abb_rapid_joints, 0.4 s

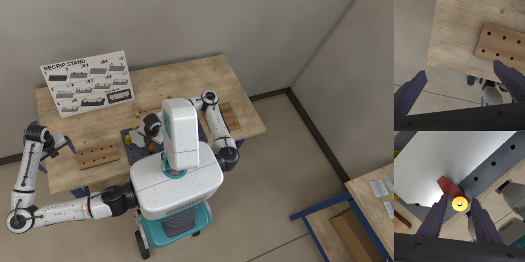R joints 88 14 -86 114 -91 94 -26, 322 6 71, 1 1 -100, -80 -60 -1, 44. L joints 60 81 -35 113 96 -114 52, 354 422 169, 1 0 -100, 35 -94 0, 128. Torso joints 360. Base. Camera -234 197 1328, 39 -32 -87, -40 -90 15
T_ROB_R: MoveAbsJ [88.1,13.6,-85.7,114.2,-90.5,93.7,-26.2], vmax, fine, tool0;
T_ROB_R: g_MoveTo 44.3;
T_ROB_L: MoveAbsJ [59.8,81.2,-35.2,113.1,95.9,-114.2,51.7], vmax, fine, tool0;
T_ROB_L: g_MoveTo 127.8;
Set_torso [359.7];
Set_base [0.0,0.0,0.0];

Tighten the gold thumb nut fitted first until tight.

T_ROB_R: MoveAbsJ [88.1,13.8,-85.7,114.4,-90.5,93.7,-26.2], vmax, fine, tool0;
T_ROB_R: g_MoveTo 34.3;
